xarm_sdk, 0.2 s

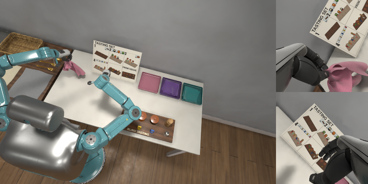R 549 -161 1063, 14 1 -99, 99 8 14, 50, tips 15 14 124, 21 79 125, 4 80 125. L 633 177 1063, 14 8 -99, -91 41 -10, 0, tips 16 -43 122, 21 -56 125, 4 -53 123. Base. Camera -8 -436 2051, 46 2 -89, 23 -97 10
right.set_servo_cartesian([548.7, -160.6, 1062.6, 171.9, -0.1, 94.9])
right.set_gripper_position(442)
right.move_thumb(14.7, 14.3, 124.4)
right.move_index(21.3, 78.8, 125.2)
right.move_middle(3.7, 79.8, 125.0)
left.set_servo_cartesian([632.6, 176.6, 1062.7, -174.4, 7.8, -113.4])
left.set_gripper_position(0)
left.move_thumb(16.3, -42.6, 122.1)
left.move_index(21.5, -56.1, 125.0)
left.move_middle(4.1, -53.3, 122.9)
base.move(0.0, 0.0, 0.0)

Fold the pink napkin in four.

right.set_servo_cartesian([548.5, -160.6, 1063.0, 171.8, -0.1, 94.9])
right.set_gripper_position(441)
right.move_thumb(14.8, 14.1, 124.4)
right.move_index(21.3, 78.9, 125.2)
right.move_middle(3.8, 79.9, 124.9)
left.set_servo_cartesian([610.1, 165.8, 1098.6, -176.9, 11.2, -121.5])
left.move_thumb(17.5, -60.8, 113.8)
left.move_index(20.0, -40.5, 118.3)
left.move_middle(4.4, -49.6, 121.2)
base.move(0.0, -0.1, 0.0)
